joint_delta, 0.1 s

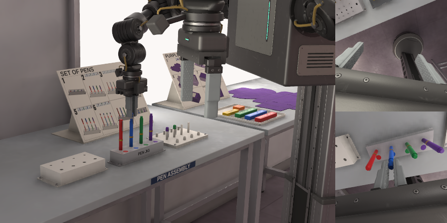R joints 78 74 -101 120 -71 -14 10, 351 -457 1024, 0 1 -100, -84 -55 0, 11. L joints -31 134 26 119 -60 25 148, 434 413 1271, 0 0 -100, 0 -100 0, 110. Torso joints 937. Base. Camera 730 1197 1465, -29 -93 -25, -96 29 3

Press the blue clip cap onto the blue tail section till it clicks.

R491498498493511494493489 L500500500501500500501500 B500500500
